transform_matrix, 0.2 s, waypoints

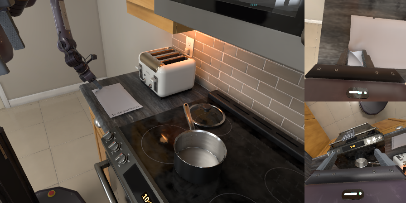R 439 -168 492, 12 7 -99, -50 87 0, 110. L 204 504 21, 36 35 -86, 71 -70 1, 38. Camera 798 -470 646, -23 80 -56, 96 27 0
right matrix: -0.857 -0.501 0.121 0.439 -0.496 0.865 0.071 -0.168 -0.140 0.001 -0.990 0.492; gripper: 0.110
left matrix: 0.606 0.711 0.358 0.204 0.617 -0.703 0.352 0.504 0.502 0.008 -0.865 0.021; gripper: 0.038

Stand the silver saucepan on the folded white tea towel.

right matrix: -0.860 -0.496 0.122 0.440 -0.491 0.868 0.071 -0.168 -0.141 0.002 -0.990 0.492
left matrix: 0.605 0.711 0.358 0.227 0.618 -0.703 0.353 0.514 0.502 0.007 -0.865 0.054
